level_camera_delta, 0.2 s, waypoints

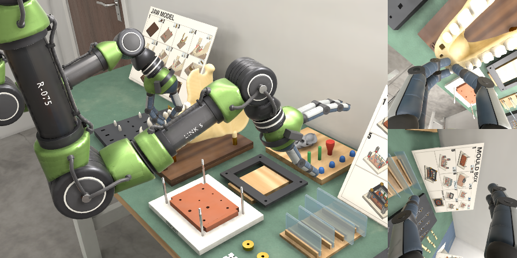R 216 548 883, 81 48 34, 41 -87 27, 126, tips 0 -75 146, 12 74 147, -12 74 147. L -142 656 1223, 0 100 0, 99 0 -16, 1, tips 0 8 144, 12 -12 146, -12 -9 144. Base. Camera 809, -5 49 87, 100 10 0

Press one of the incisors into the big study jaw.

R500500500t500500500i500500500m500500500 L500506500500500500499t500497499i500500500m501505498 B500500500
